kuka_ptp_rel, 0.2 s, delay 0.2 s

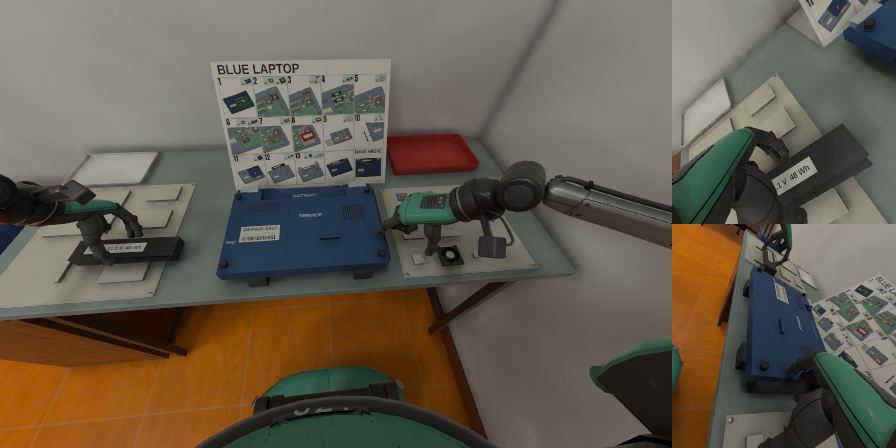R joints 38 80 -46 130 84 -46 -18, 384 -181 40, 1 3 -100, 50 87 3, 62, tips 15 -5 124, 15 100 125, 6 43 75, -10 40 66, -21 39 60. L joints 4 68 2 109 63 -75 16, 439 408 24, -27 -1 -96, -96 1 27, 68, tips 15 -5 125, 24 -87 126, 6 -88 126, -10 -39 63, -22 -39 57. Torso joints 236. Base. Head -6 46. Camera 135 -8 454, 59 -7 -80, -10 -100 1

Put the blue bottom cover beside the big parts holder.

R: PTP_REL {A1 -0.02, A2 0.04, A3 0.01, A4 0.00, A5 0.05, A6 0.04, A7 -0.05}
R: GRIP(59.4)
L: PTP_REL {A1 0.17, A2 -0.05, A3 0.07, A4 -0.07, A5 0.22, A6 -0.09, A7 -0.07}
L: GRIP(66.3)
L: SET_ring({ring_x 0.0, ring_y -1.0, ring_z 1.2})
